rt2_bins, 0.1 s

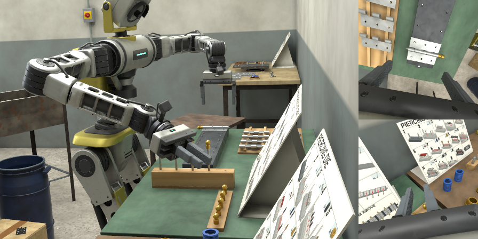R 508 -537 160, 86 -34 -37, -37 -93 0, 24. L 308 275 143, 0 0 -100, -99 -17 0, 110. Base. Camera 872 -1593 511, -36 91 -22, 93 36 -5

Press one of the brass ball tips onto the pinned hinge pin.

0 128 128 114 128 128 128 199 128 128 128 128 128 128 0 128 128 128
